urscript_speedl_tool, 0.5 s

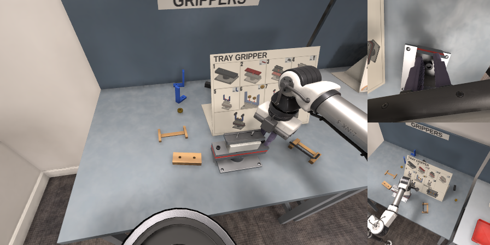R 267 445 332, 0 100 0, 58 0 -82, 17. Base. Camera 527, 0 74 68, 100 0 0

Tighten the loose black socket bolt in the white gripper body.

speedl(in_tool([0.001, 0.002, 0.000, 0.01, 0.00, 0.25]), a=5)
rq_move(255)
set_base([0.000, 0.000, 0.000])
